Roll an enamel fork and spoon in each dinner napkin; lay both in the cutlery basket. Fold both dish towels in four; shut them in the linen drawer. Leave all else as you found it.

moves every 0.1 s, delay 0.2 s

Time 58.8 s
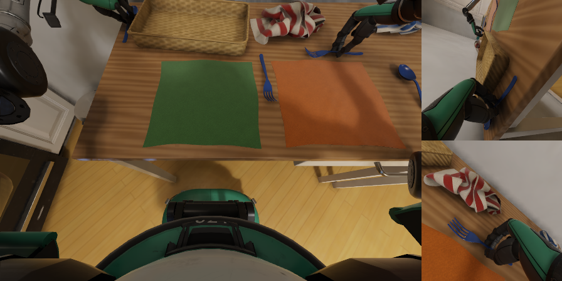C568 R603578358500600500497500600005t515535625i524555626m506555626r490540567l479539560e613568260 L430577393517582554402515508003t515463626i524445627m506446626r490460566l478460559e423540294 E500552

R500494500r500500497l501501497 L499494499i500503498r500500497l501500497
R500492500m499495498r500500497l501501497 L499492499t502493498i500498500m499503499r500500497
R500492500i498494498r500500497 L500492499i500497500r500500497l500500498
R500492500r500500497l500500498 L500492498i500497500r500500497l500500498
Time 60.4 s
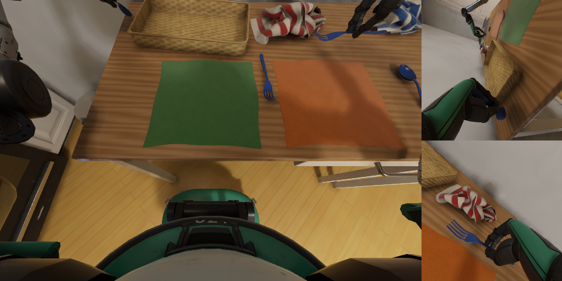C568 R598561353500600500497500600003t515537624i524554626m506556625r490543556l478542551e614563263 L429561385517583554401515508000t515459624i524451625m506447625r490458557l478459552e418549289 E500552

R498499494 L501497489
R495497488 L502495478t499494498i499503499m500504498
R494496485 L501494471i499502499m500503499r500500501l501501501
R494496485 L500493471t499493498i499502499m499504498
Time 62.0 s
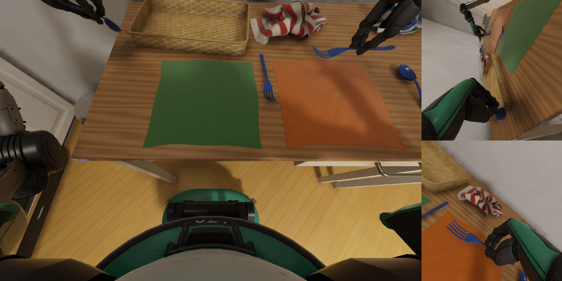C568 R590558333500600500497500600004t515536624i524554626m506556625r490543556l478542551e618566252 L434554351507583556401512496000t515460624i523452625m507448626r490457556l478458551e409573269 E500552

R495500482e509494483 L513499482499488503500
R495500482e506497485 L513499482500488502500
R495500482e501502489 L513498482500488502500
R495500483e502500489 L513498483500488503500
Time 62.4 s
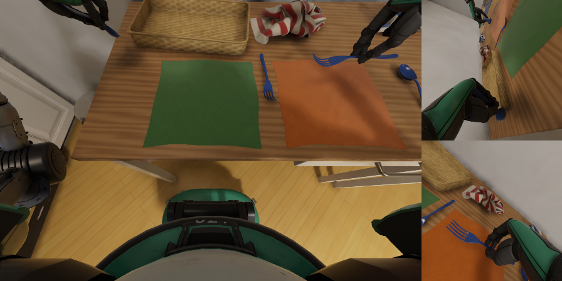C569 R588558325500600500498500600004t515536624i524554626m506556625r490543556l478542551e622563245 L439553344494583555403507478000t515459624i523452625m507448626r490457556l478458551e409577264 E500552

R495500483e505496486 L513497483500488503500
R495500482 L513498483500488503500
R495499482 L513498483500488503500
R495499483499501500500e500502491 L512498485500488503500
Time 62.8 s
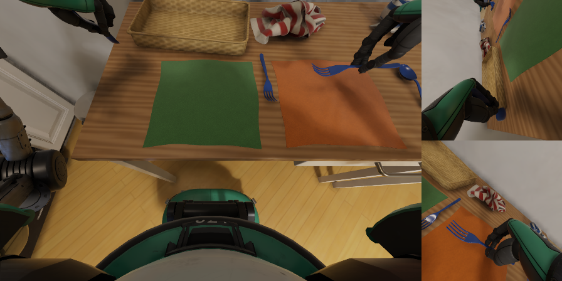C569 R586558318500600500498500600004t515536624i524554626m506556625r490543556l478542551e623563239 L444552337481583553408504462000t515459624i523452625m507448626r490457556l478458551e409579261 E500552

R497500489e502498492 L508499490
L503499496500497501500
Lt500491497i500502499
Lt500492497m499505497
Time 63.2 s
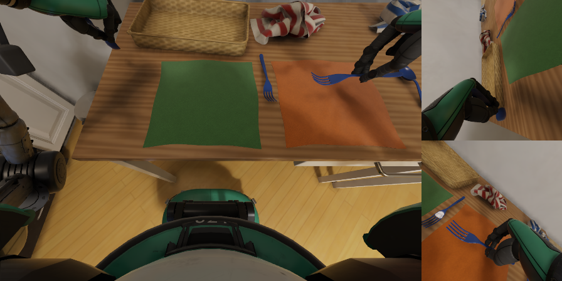C568 R585558313500600500499500600004t515536624i524554626m506556625r490543556l478542551e623564236 L447552332472582550413501450000t515459624i523452625m507448626r490457556l478458551e408579261 E500552

L500500500r500500501l500500501
L500500500i500501500m499504498
R499500500 L500501500499500500500e499497496
Le499495492
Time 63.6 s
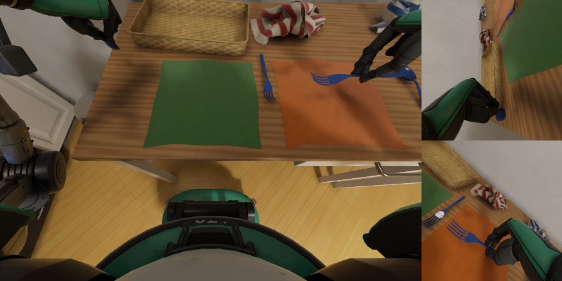C568 R585558313500600499499501600004t515536624i524554626m506556625r490543556l478542551e623564236 L447552332471582550414501449000t515460624i523452625m506449625r490457557l478458551e409579261 E500552

Lt501493498i499501499m500502499e499494489
R500501499e496496491 Lt501495498r500501501l501501501e500495487
Re496495489 Lt500494498r500501502l501501502e501493485
Re495492488 Lt500492498m500503499e501491483
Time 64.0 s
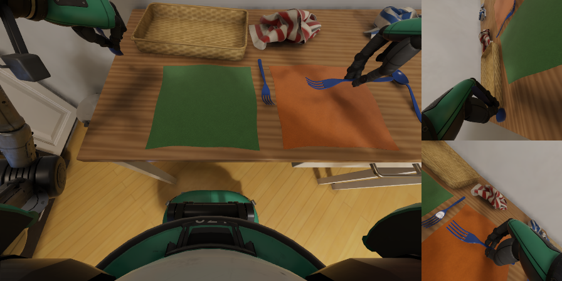C567 R584562315500600499499501600003t515536624i524554626m506556625r490543556l478542551e623566236 L447556333471582549414500449000t515460624i524452625m506448625r490457557l478458552e408581260 E500552

Re495490487 Lt500491498e501489481
Re495489486 L500501499r500499499l500500499e501488479
Re494487485 Lt501491497m500503498e501486478
Re494486484 Le502485478
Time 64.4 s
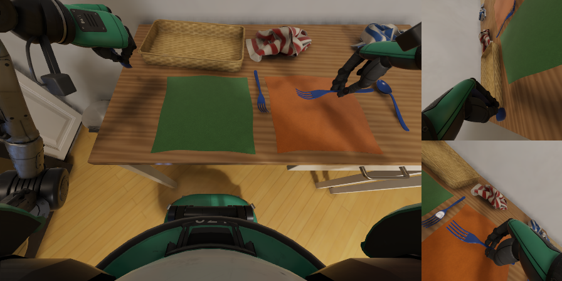C565 R584570318500600499499501600003t515536624i524554626m506556625r490543556l478542551e621571235 L447564337471582549414500449000t515460625i523452625m506448626r490458559l479459554e409585258 E500552

Re494484484 Le502483478
Re494483484 Le502483478
Re494483485 Le502482479
Re494483486 Le503482480
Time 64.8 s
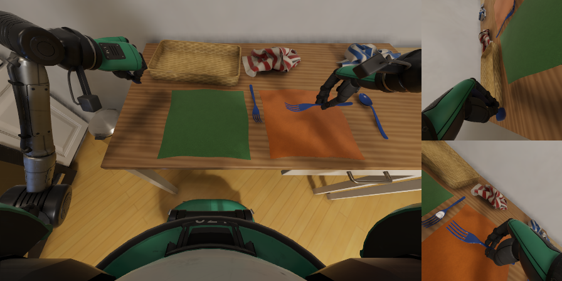C562 R584581323500600499499501600003t515536624i524554626m506556625r490543556l478542551e619576235 L447575342471582549414500449000t515460625i523452625m506448625r490457558l478459553e410589254 E500552

Re495482486 Le503481481
Re495482487 Le503480482
Re495482488 Le502480483
Re495483489 Le503481484
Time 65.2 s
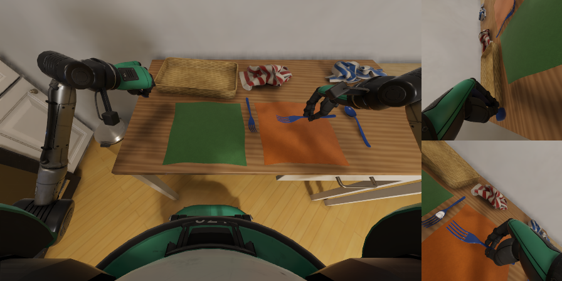C560 R584592328500600499499501600003t515536624i524554626m506556625r490543556l478542551e617580234 L447586347471582549414500449000t515460625i523452625m506448625r490457558l478459553e411593251 E500552

Re495483489 Le503481485
Re495483490 Le503481486
Re495482491 L500499500e503481487
R500499499e495483492 Le503482489
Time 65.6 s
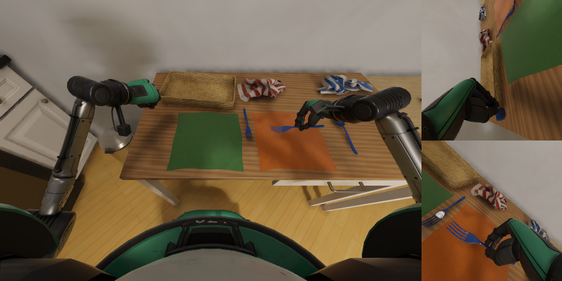C557 R584603332500600499499501600003t515536624i524554626m506556625r490543556l478542551e614583234 L447597351471582549414500449000t515460625i523452625m506448625r490457558l478459553e412595249 E500552

Re495485493 Le502483490
Re496488494 Le502486491
R500499500e497489495 L500499499e502488493
Re497491496 Le502490494
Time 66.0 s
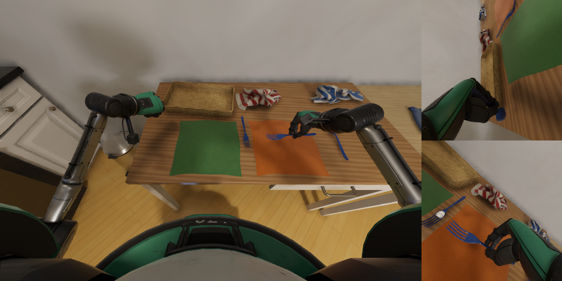C556 R584612335500600499499501600003t515536624i524554626m506556625r490543556l478542551e612585234 L447606354471582549414500449000t515460625i523452625m506448625r490457558l478459553e413597248 E500552

Re498492497 L500498500501500500500e501491495
R500499500 Le501493496
hold
R500498500501500500500
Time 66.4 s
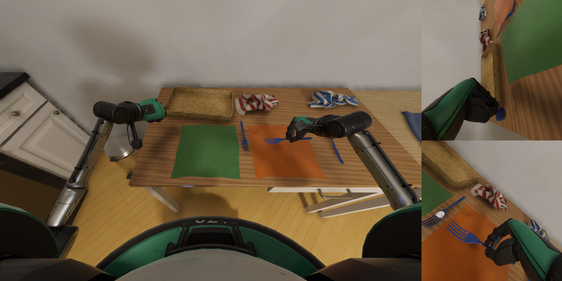C555 R584617337500600499499501600003t515536624i524554626m506556625r490543556l478542551e611586234 L447611355471582550414501449000t515460625i523452625m506448625r490457558l478459553e414597247 E500552

hold
R500498500
hold
hold
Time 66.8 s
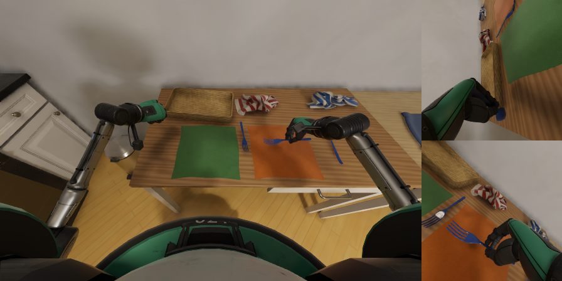C555 R584618337500600500499500600003t515536624i524554626m506556625r490543556l478542551e611586233 L447612356471582550414501449000t515460625i523452625m506448625r490457558l478459553e414597246 E500552

L511501494500494502500
L521503488500488504500
Rt500510497i499495498m500494497 L527503485501485505500t501491497l500499500
L526503485501485505500t501490497m499504499r499500499l500499499
L526503486501485505500t501489496m499505498r499500498
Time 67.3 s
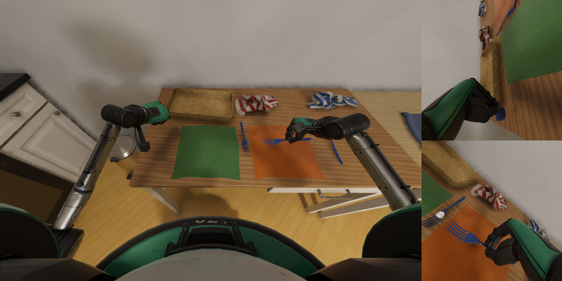C555 R584618337500600500499500600003t515536624i524554626m506556625r490543556l478542551e611586233 L451612353466581547418498443000t515460625i523452625m506448625r490457558l478459552e418599245 E500552

L525503486501485506500t501488496
L525503486500485506500r500499499
L525503486500485505500e526503502
L524503487501485505500e519500507
